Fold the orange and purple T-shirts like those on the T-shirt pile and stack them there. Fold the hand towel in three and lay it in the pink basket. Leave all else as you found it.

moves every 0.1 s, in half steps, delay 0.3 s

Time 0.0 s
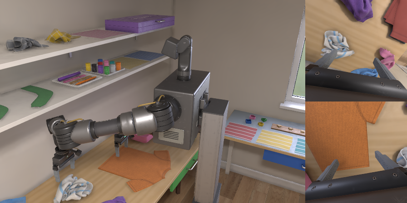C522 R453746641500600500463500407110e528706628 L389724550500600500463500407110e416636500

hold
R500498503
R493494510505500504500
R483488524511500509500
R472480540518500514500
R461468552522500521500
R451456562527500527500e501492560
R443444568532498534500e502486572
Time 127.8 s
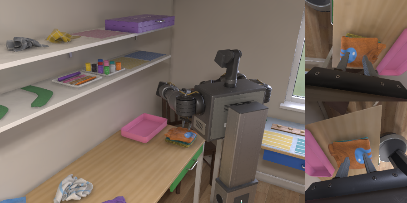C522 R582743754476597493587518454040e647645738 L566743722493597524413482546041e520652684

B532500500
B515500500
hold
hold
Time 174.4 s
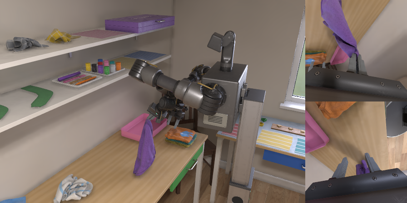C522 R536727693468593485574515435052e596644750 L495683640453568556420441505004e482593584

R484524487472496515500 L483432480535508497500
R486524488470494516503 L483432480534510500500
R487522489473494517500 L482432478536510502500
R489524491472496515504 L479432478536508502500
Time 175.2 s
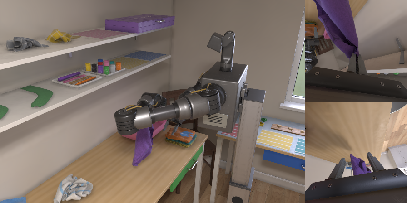C522 R529738688453570447577504437065e609654748 L487655631463534586418445487004e478638514

R487520492476496512500 L484440484530508501500
R491514494484498509500 L492456489523506501500
R495506496492498506500 L498476494514504500500
R500504500497500502505
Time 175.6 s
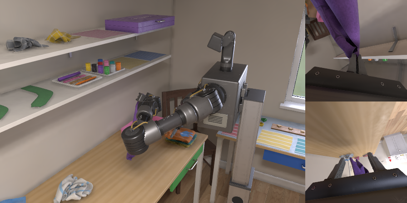C522 R527743686449554433580500439068e608662745 L483642627468514594417448479004e485645501

hold
L501500502
hold
R499500498500500500497
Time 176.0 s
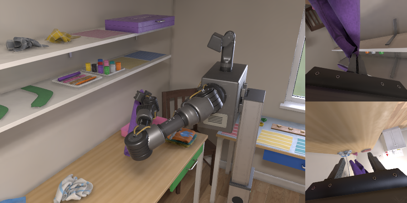C522 R526744686448550431580500440068e608664744 L483639627469509595417450477004e487647499

hold
hold
hold
hold
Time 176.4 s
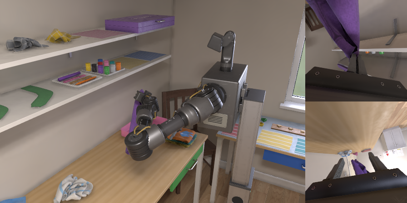C522 R526744686448550431580500440072e608664744 L483639627469509595416450478004e487647499

hold
hold
hold
hold
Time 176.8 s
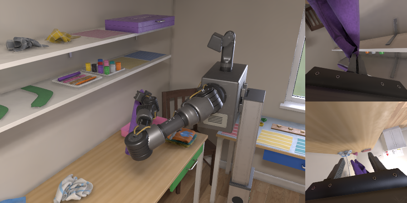C522 R526744686448550431580500440070e608664744 L483639627469509595416450478004e487647499

hold
hold
hold
hold
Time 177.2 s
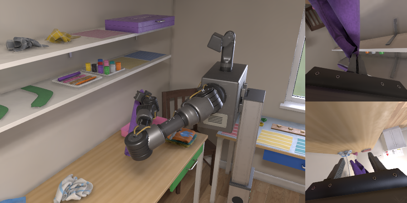C522 R526744686448550431580500440070e608664744 L483639627469509595416450478004e487647499

hold
hold
hold
hold
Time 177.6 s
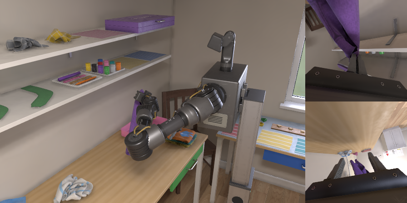C522 R526744686448550431580500440070e608664744 L483639627469509595416450478004e487647499

hold
hold
hold
hold
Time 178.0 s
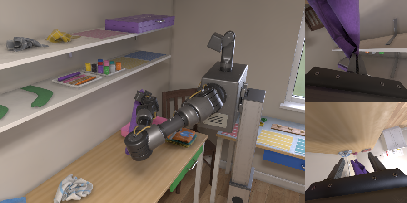C522 R526744686448550431580500440070e608664744 L483639627469509595416450478004e487647499

hold
hold
hold
hold
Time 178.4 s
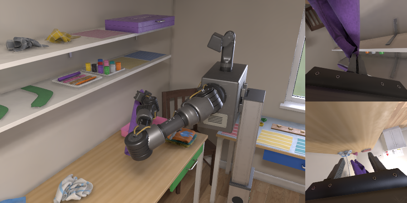C522 R526744686448550431580500440070e608664744 L483639627469509595416450478004e487647499

hold
R500498497500500500503
R497494490498506501500e504498502
R494488477498516504497
R491484463496524505500
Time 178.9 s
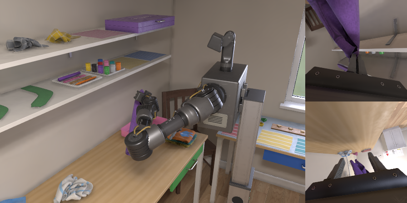C522 R526744686448550431580500440070e608664744 L483639627469509595416450478004e487647499

R486480453496530505492
R485478452496532508500
R484478453496534508500
R484478453496534508500
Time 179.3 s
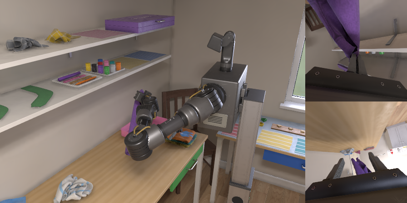C522 R524742680439547437572501431065e612667742 L483639627469509595416450478004e487647499

R484476453496534508497
R485478454494534509500
R485478454494532509500
R485478452496532508500e505560442
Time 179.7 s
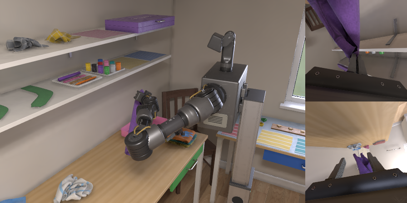C522 R521737671423542452554502416062e616675736 L483639627469509595416450478004e487647499

R485478452496534508500e503564432
R485482452496534508500
R485486452499534508503
R484486453500534510500
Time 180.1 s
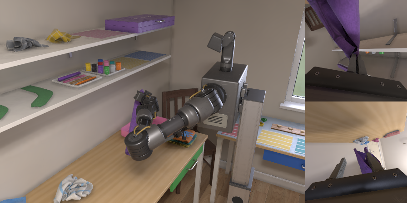C522 R518732661412537470533501406062e618687725 L483639627469509595416450478004e487647499

R481488452500534510495
R477488450503534510500
R476488449503534510500
R476486449503534510500
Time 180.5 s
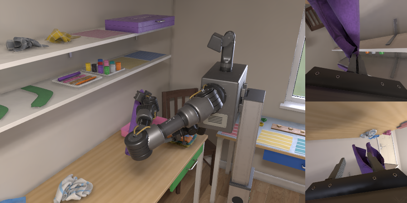C522 R514729652405531491510500400065e618701703 L483639627469509595416450478004e487647499

R478486452501534509500e474526364
R481484452503534510500e476516360
R482484454503532510500e489506353
R484486460501528509500e492496371
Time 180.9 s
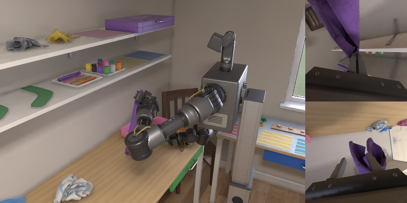C522 R510727641404524514486501401060e615709675 L483639627469509595416450478004e487647499

R488488469499520506500e492490403
R492492481500512503500e494492443
hold
hold
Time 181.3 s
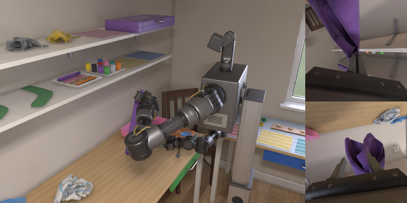C522 R506724633408518534466501406060e613709650 L483639627469509595416450478004e487647499

R501500502
hold
hold
hold
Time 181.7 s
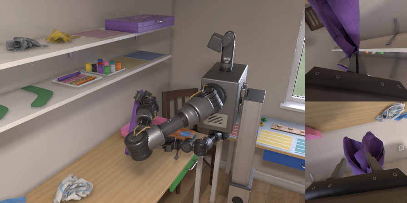C522 R505724631409518537463500407060e612709647 L483639627469509595416450478004e487647499

hold
hold
hold
hold
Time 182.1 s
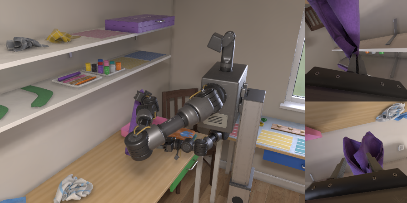C522 R505724631409518537463500407060e612709647 L483639627469509595416450478004e487647499

hold
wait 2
R500496503507500500503
R499492508515500497496e505500497
R498488511523498494500e505500497
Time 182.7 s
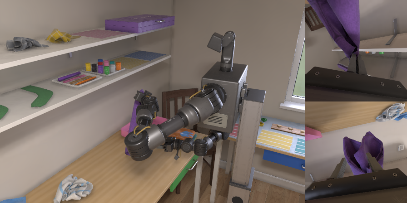C522 R505724631409518537463500407060e612709647 L483639627469509595416450478004e487647499

R499486513529498492490e505500497
R498484514532498490500e499500498
R496484512532500490500e499500496
R495482513533500491500e496500498
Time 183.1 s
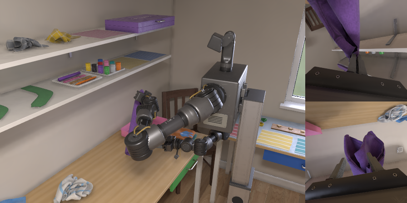C522 R505722633409516538464512408054e613709647 L483639627469509595416450478004e487647499

R498482514533500491496e497500502
R498480514533498491500e501500502
R498480514530498491500e506498498
R496482515530500491500
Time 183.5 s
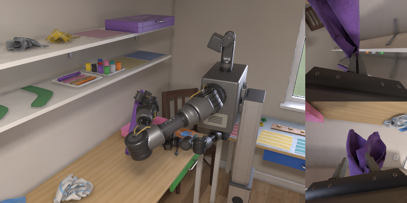C522 R504719636410513541466536413049e613709647 L483639627469509595416450478004e487647499

R492486516530500491497
R480490514524500493507
R470496516515500497500
R460500519
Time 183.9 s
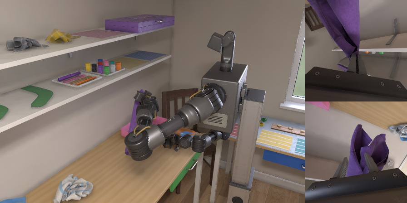C522 R504715639410510543470556423046e612709647 L483639627469509595416450478004e487647499

R457502519
R461502518500498500500
R470502514
R484500509
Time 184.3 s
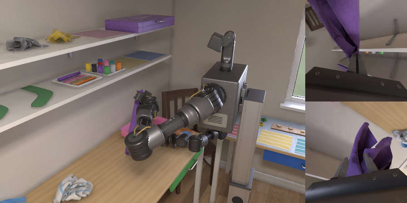C522 R497714642410508544471564429046e606708649 L483639627469509595416450478004e487647499

hold
hold
hold
hold
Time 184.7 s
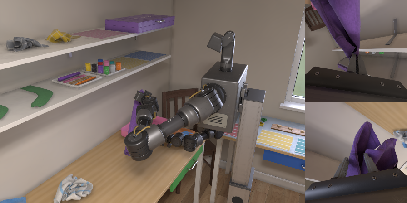C522 R492714644410508543471564429046e603708650 L483639627469509595416450478004e487647499

hold
hold
hold
hold
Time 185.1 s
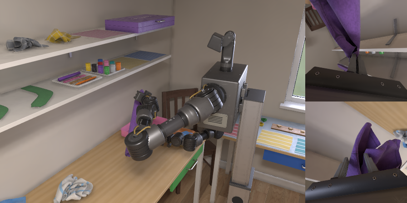C522 R492714644410508543472564429046e603708650 L483639627469509595416450478004e487647499

hold
R500500500500500500490
R500500500500500500490
R500500500500500500490
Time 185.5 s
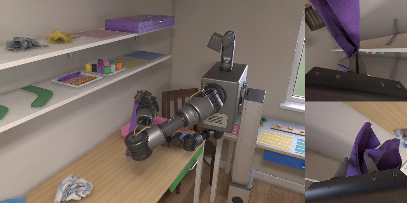C522 R492714644410508543472564429046e603708650 L483639627469509595416450478004e487647499

R500500500500500500490
R500500500500500500490
R500500500500500500490
hold
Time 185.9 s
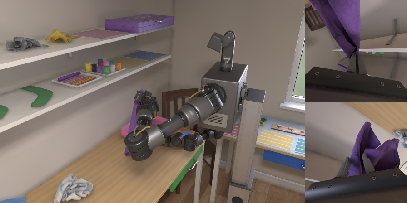C522 R492714644410508543472564429036e603708650 L483639627469509595416450478004e487647499

hold
hold
hold
R500500500500500500490
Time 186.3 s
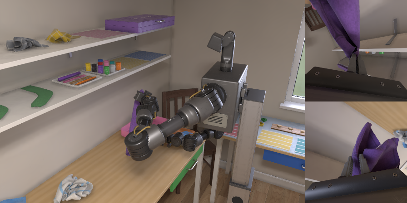C522 R492714644410508543472564429019e603708650 L483639627469509595416450478004e487647499

R500500500500500500490
R501500502500500500495
R501498502500500500495
R500500500500500500495
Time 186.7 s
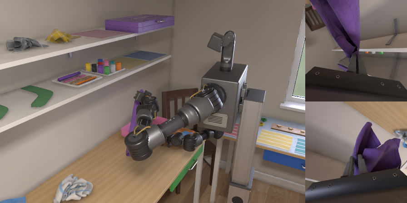C522 R491714644410508543472564429009e603708650 L483639627469509595416450478004e487647499

R502500499
hold
hold
hold
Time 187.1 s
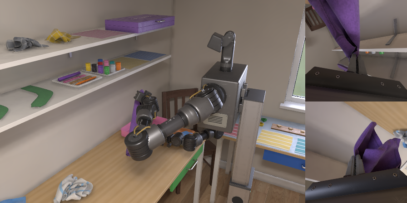C522 R491714644410508543472564429003e603708650 L483639627469509595416450478004e487647499

hold
hold
hold
hold
